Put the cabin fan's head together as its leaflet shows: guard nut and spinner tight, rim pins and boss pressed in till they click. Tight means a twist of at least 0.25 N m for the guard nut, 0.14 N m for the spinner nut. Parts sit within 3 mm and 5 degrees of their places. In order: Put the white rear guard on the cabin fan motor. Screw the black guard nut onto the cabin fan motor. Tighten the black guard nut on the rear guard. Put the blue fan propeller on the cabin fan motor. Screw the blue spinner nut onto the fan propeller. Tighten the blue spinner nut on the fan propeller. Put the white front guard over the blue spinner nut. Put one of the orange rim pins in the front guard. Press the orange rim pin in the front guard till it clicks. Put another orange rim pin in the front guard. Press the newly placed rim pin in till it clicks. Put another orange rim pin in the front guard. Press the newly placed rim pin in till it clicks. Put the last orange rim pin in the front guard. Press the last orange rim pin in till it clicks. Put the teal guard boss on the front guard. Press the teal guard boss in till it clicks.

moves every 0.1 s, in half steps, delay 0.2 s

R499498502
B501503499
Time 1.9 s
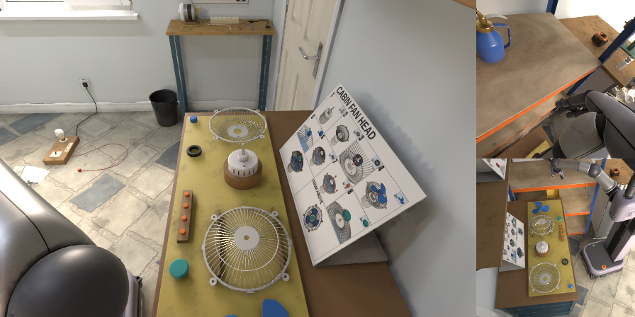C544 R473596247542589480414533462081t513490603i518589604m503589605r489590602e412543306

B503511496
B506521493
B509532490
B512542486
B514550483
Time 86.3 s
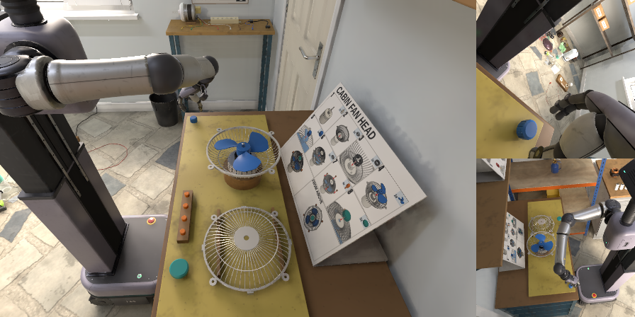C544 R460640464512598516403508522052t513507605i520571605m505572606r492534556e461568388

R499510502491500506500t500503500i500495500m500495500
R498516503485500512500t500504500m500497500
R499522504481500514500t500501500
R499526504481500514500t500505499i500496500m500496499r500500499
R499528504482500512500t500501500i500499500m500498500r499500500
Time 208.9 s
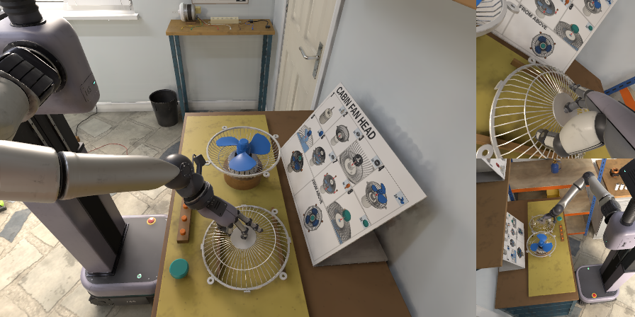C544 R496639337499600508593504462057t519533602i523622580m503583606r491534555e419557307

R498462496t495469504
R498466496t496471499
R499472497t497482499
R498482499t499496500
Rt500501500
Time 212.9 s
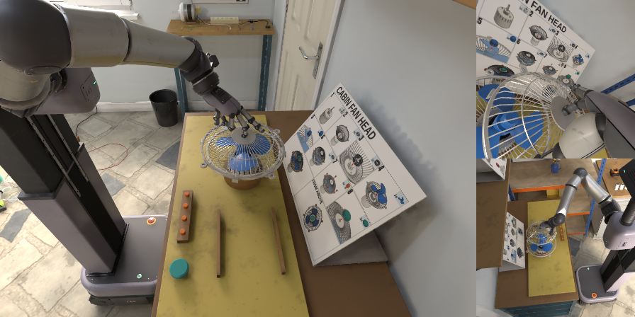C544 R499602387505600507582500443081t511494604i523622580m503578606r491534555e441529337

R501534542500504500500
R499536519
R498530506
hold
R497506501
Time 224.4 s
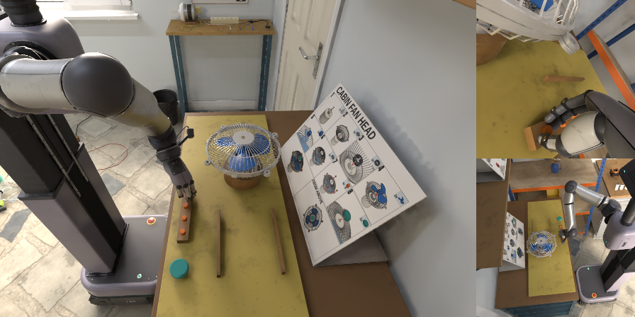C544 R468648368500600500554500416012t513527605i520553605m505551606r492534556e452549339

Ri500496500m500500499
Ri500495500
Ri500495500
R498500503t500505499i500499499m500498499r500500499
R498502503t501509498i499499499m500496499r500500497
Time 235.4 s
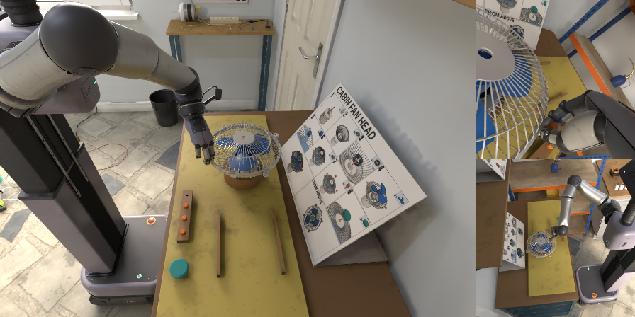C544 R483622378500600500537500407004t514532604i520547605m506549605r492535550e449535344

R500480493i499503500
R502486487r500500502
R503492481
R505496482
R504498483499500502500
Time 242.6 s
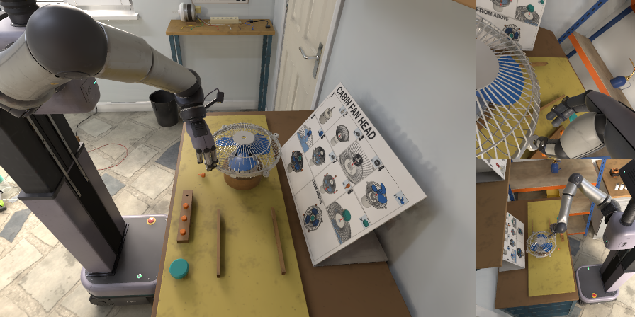C544 R484621373499600501537501407024t513521604i519558605m506558605r492534555e447534341

hold
R499482502
R497464501499500497500
R486442493498496492500
R470434477499492487500
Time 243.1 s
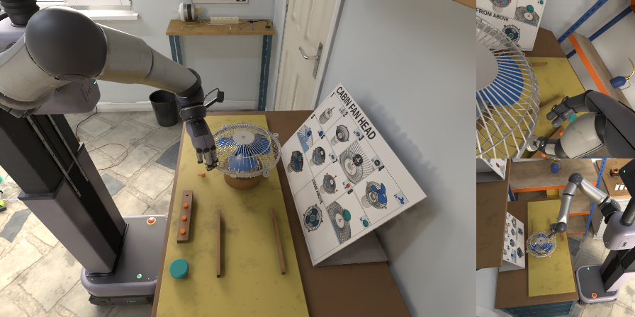C544 R484620373500600501537501407024t513521604i519558605m506558605r492534555e447535340

R448446455497484483500
R429476440496478485500
R433532445496478495500
R449582458498482506500e490544457
R467610473499488512500e524554482
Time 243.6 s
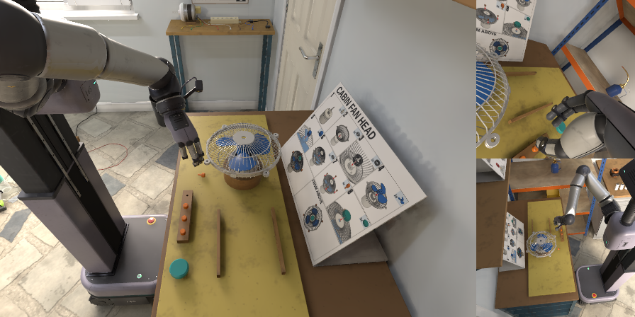C544 R475611365509600500546495411024t513521604i519558605m506558605r492534555e435529329

R477612480499492512500
R483596486501494510500
R485578490500496507500
R490556493
R494540498501498503500
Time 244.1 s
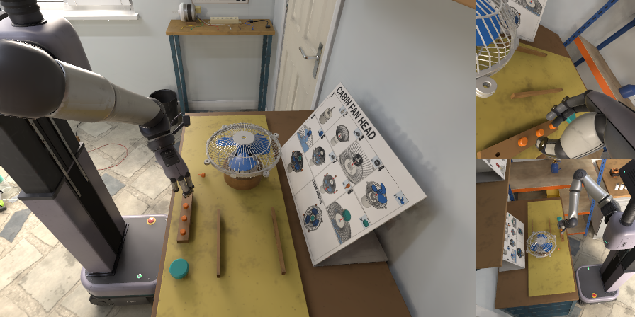C544 R468634359502600500554499416024t513521604i519558605m506558605r492534555e439541325

hold
R499508502
hold
hold
hold
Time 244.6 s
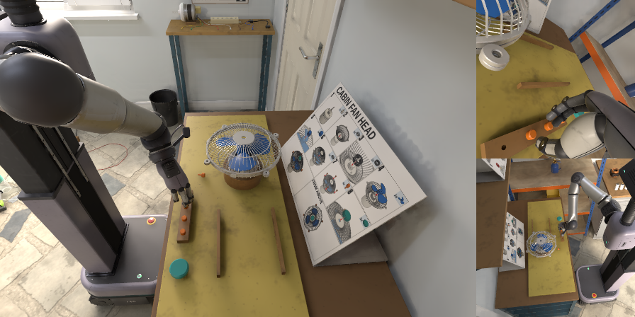C544 R468639358500600500554500416024t513521604i519558605m506558605r492534555e441544326

R501506503
R501516503
R501526503
R501532503500502500500
R501530503
R499526502
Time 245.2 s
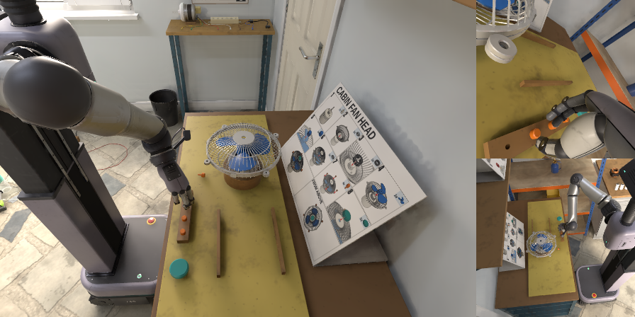C544 R468642358500600500554500416024t513521604i519558605m506558605r492534555e442545327

R499520502
R499514502
R499508502
hold
hold
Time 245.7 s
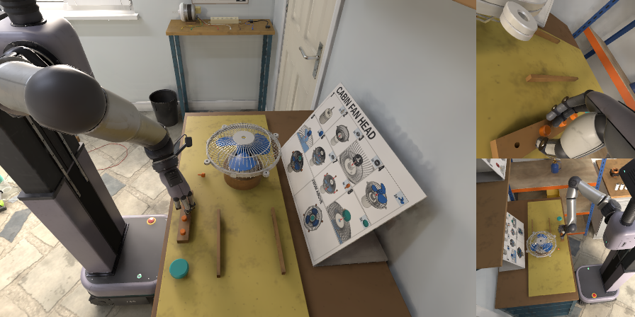C544 R468648358500600500554500416024t513521604i519558605m506558605r492534555e445549329

hold
Rt500504500i500496500m500496500
hold
Ri500496500m500496500
Rt500503500i500495500m500496500
Rt500503500m500496500
Ri500495500m500496500
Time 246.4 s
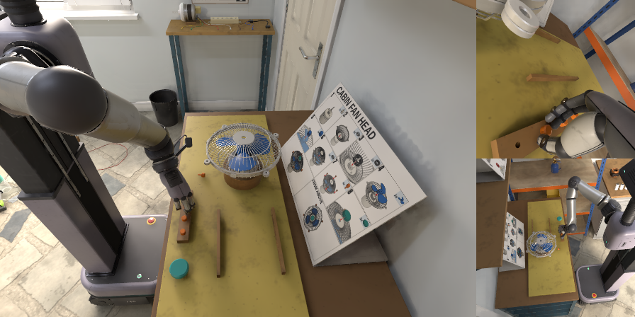C544 R468648358500600500554500416016t513525604i519554605m506554605r492534555e446549329

Rt500503500i500495500m500495500
Rt500503500i500495500m500495500
R499500502t500499500i500498500m500499500
Rt500504499i500499499m499499499
R499502502t501508498i500498499m499498499r500500498
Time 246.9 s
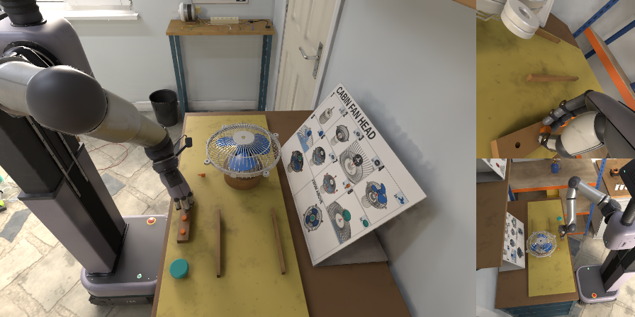C544 R468648358500600500554500416009t513527605i520548606m506548606r492534555e446549329

hold
R499502502t500506498i499497499r500500497
Rt500504499i499497499
Rr500500498
Rt500505499r500501498
Rm500497499
Rt500506498i499496499r500501498
R499496502
R499484502r500501498
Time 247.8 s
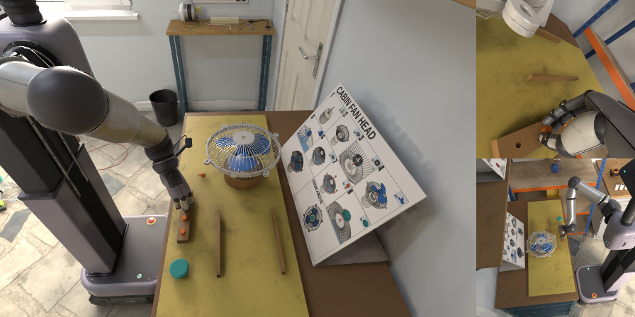C544 R468648358501600500554500416007t513528604i520548605m505548605r492534550e446549329

R501468503t500505499i500497499
R503448507t501504499i500498499m500498499r500501500e477472487
R507428512500502500500r500500501e470462484
R510410517500504500500e466454489
R514396522499506502500e464446493
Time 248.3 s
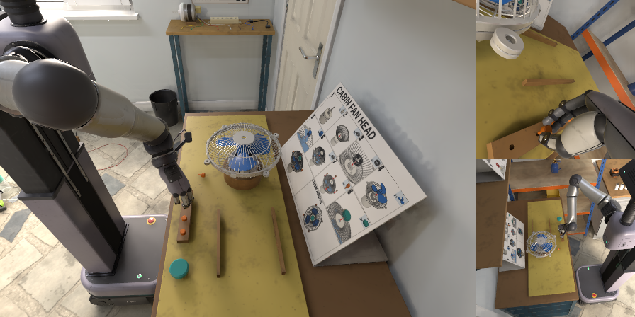C544 R468642359500600500554500416008t513528604i520548605m505548605r491536549e444546328

R517384526499508502500
R522382532499510502500t500506499i499497499
R528388541500512500500t500506498m500497498
R539416553500516500500t500507498i499496499r500500499
R552460566500522500500
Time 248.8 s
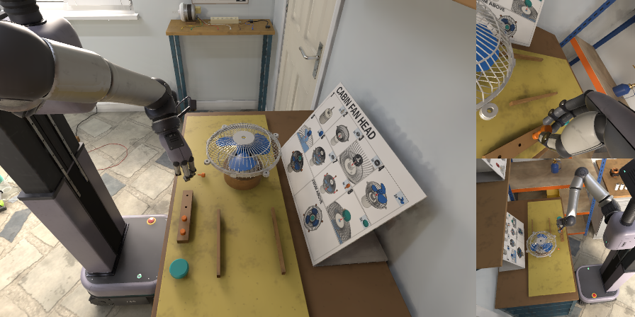C544 R472619364500600500549500413007t513528604i520548605m505548605r492535549e436535326

R552502569499522502500
R543530558499518502500
R526538540500510500500
R511534519
R501522506
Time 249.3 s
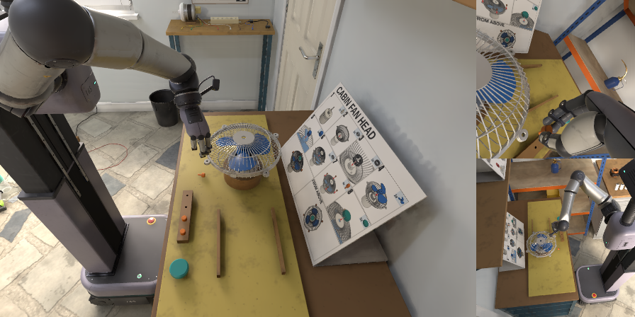C544 R482614376499600499536500407007t512529604i520548605m505548605r492535548e444530340

R499512502t501504499i499497499m500498499
Rr500500501
hold
R499498502
hold
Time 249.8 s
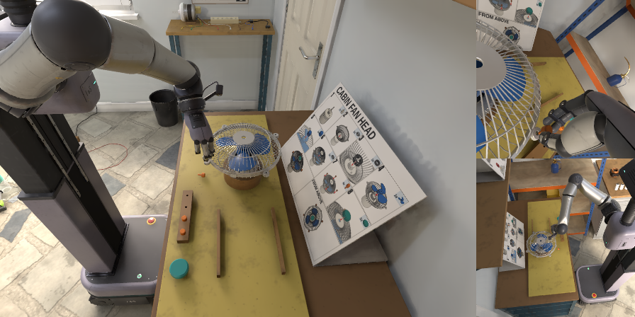C544 R483618378500600500535500406007t513528604i520548605m505549605r492535549e448533344

hold
R501500503
R502500504
R502502504
hold
R497502501
R496502499
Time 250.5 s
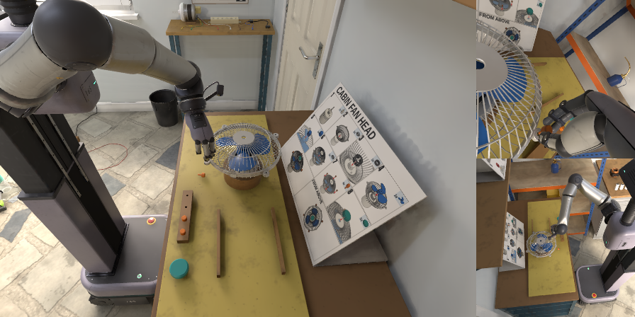C544 R483619378500600500535500406007t513528604i520548605m505549605r492535549e448533344

R497502498
R498502499
R499504502
hold
hold
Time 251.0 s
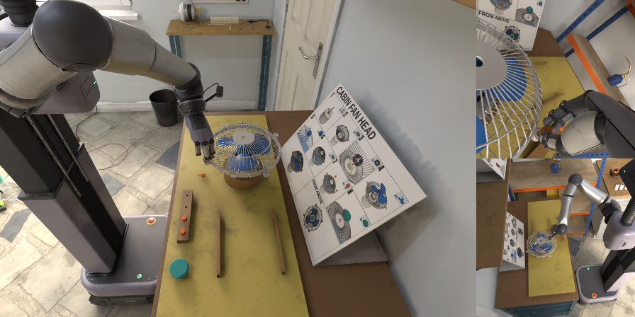C544 R483619377500600500535500406007t513528604i520548605m505549605r492535549e448533344

hold
R499500502t500503499i500499499
hold
hold
R499504502
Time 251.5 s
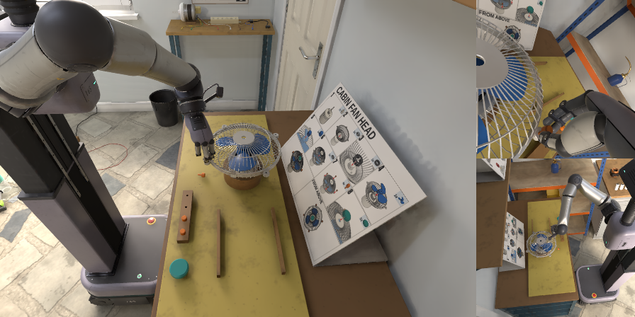C544 R483620377500600500535500406007t513528604i520547605m505548605r492535549e448533344

R499506502
R499510502
R499510502t500505499i500498500
Rt500506499i500497500m500497500
hold
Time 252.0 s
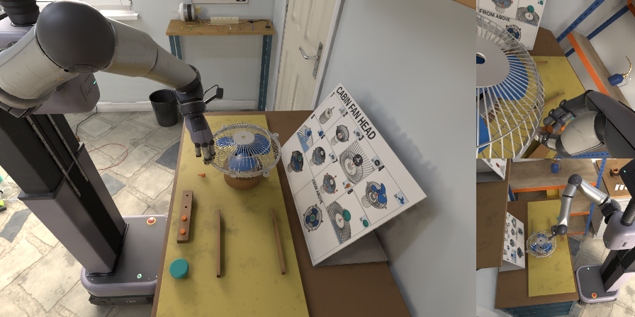C544 R483621377500600500535500406007t513528604i520547605m505548604r492535549e448534344

Ri499497499r500500499
Rt500505499i499497499m500497499
hold
Rt500505499m500497499
Rt500502500i500499500m500499500
